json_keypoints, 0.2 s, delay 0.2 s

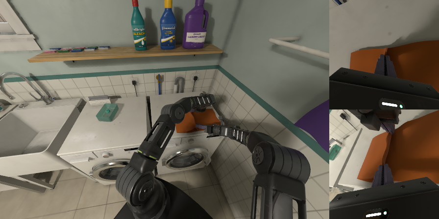R 614 162 888, 15 83 -53, 84 -40 -38, 3. L 732 282 889, 23 50 -84, 42 -82 -38, 3. Camera 40 50 1563, 58 43 -69, 60 -80 0
{"right": {"points": [595.7, 62.2, 951.8, 604.5, 166.6, 892.1, 623.9, 157.3, 883.3]}, "left": {"points": [705.0, 221.8, 989.2, 737.3, 272.1, 884.5, 727.5, 291.4, 893.3]}}

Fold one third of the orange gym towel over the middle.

{"right": {"points": [594.7, 62.6, 951.9, 596.3, 170.3, 895.3, 629.9, 154.2, 880.0]}, "left": {"points": [704.4, 223.4, 989.6, 740.9, 267.2, 882.1, 723.9, 300.4, 897.4]}}
